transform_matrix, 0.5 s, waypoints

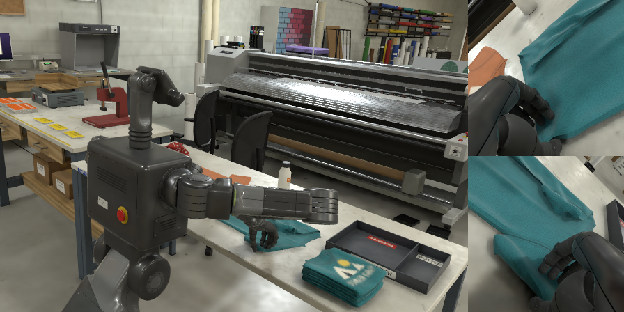R 405 -154 16, 4 0 -100, 100 0 4, 31, tips 15 23 124, 21 69 125, 4 69 125, -13 68 122, -27 71 109. L 473 151 16, 4 0 -100, -100 -1 -4, 25, tips 15 -26 125, 21 -65 126, 4 -65 125, -13 -68 121, -28 -70 110. Base. Camera -656 -939 778, 71 63 -31, 67 -74 6
right matrix: -0.004 0.999 0.042 0.405 1.000 0.004 0.002 -0.154 0.001 0.042 -0.999 0.016; gripper: 0.031; thumb: 0.015 0.023 0.124; index: 0.021 0.069 0.125; middle: 0.004 0.069 0.125; ring: -0.013 0.068 0.122; little: -0.027 0.071 0.109
left matrix: 0.008 -0.999 0.044 0.473 -1.000 -0.008 -0.002 0.151 0.002 -0.044 -0.999 0.016; gripper: 0.025; thumb: 0.015 -0.026 0.125; index: 0.021 -0.065 0.126; middle: 0.004 -0.065 0.125; ring: -0.013 -0.068 0.121; little: -0.028 -0.070 0.110
base: 0.000 0.000 0.000

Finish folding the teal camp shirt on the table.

right matrix: -0.003 0.999 0.039 0.410 1.000 0.003 0.000 -0.155 0.000 0.039 -0.999 0.013; gripper: 0.017; thumb: 0.015 0.029 0.124; index: 0.021 0.060 0.125; middle: 0.004 0.061 0.125; ring: -0.013 0.056 0.122; little: -0.027 0.061 0.109
left matrix: 0.009 -0.999 0.043 0.480 -1.000 -0.009 0.000 0.151 0.000 -0.043 -0.999 0.013; gripper: 0.005; thumb: 0.015 -0.036 0.124; index: 0.021 -0.053 0.125; middle: 0.004 -0.055 0.125; ring: -0.013 -0.060 0.121; little: -0.027 -0.058 0.110
